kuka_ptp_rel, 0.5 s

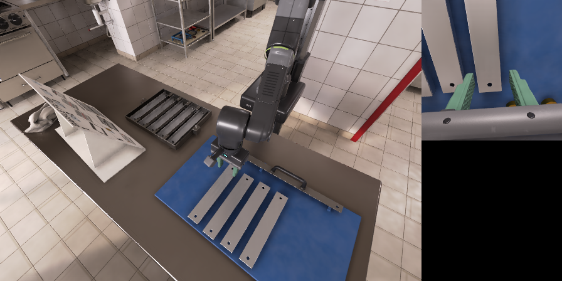R joints -14 46 75 0 59 16, 617 67 938, 0 -1 -100, -4 -100 1, 49. Torso joints 480. Base. Camera 923 223 1510, -51 -37 -78, -57 82 -2

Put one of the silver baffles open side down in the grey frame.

PTP_REL {A1 -0.36, A2 1.23, A3 -0.33, A4 0.00, A5 -0.90, A6 0.36}
